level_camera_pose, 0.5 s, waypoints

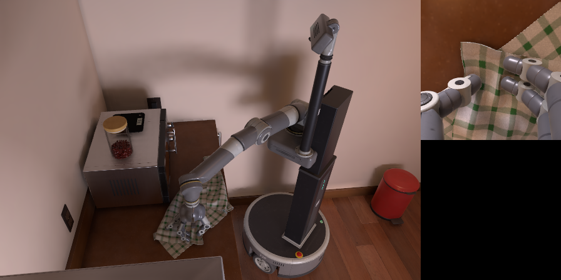R -93 1228 831, 0 99 -15, -100 -1 -5, 26, tips 0 -25 174, 30 25 177, 0 24 177, -30 118 163. Camera 2166, -1 64 77, 100 1 0
R477807458500599485400499495026t500500500i500500500m500500500r500500500

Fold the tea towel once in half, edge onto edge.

R478807458500599485400499495008t500510499i500491499m500491499r500489508
